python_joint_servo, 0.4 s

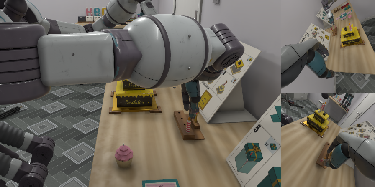R joints -38 117 72 89 131 -70 -70, 741 -354 884, 0 0 -100, 4 100 0, 16, tips 21 32 153, 23 84 155, 8 54 93. L joints 99 49 -31 104 94 -95 -21, 716 240 1004, 0 0 -100, -37 93 0, 68, tips 22 -14 153, 30 -102 155, 6 -102 154. Torso joints 272. Base. Camera 487 -1012 1239, 14 91 -40, 99 -15 0
right.servo_j([-0.665, 2.040, 1.258, 1.559, 2.293, -1.230, -1.221])
right.gripper.move(0.016)
right.move_thumb(0.021, 0.032, 0.153)
right.move_index(0.023, 0.084, 0.155)
right.move_middle(0.008, 0.054, 0.093)
left.servo_j([1.725, 0.847, -0.545, 1.807, 1.635, -1.656, -0.361])
left.gripper.move(0.068)
left.move_thumb(0.022, -0.014, 0.153)
left.move_index(0.030, -0.102, 0.155)
left.move_middle(0.006, -0.102, 0.154)
torso.move(0.272)
base.move(0.000, 0.000, 0.000)

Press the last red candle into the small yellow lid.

right.servo_j([-0.668, 2.039, 1.257, 1.560, 2.292, -1.224, -1.224])
right.move_thumb(0.021, 0.033, 0.153)
right.move_index(0.023, 0.084, 0.154)
left.move_thumb(0.021, -0.014, 0.153)
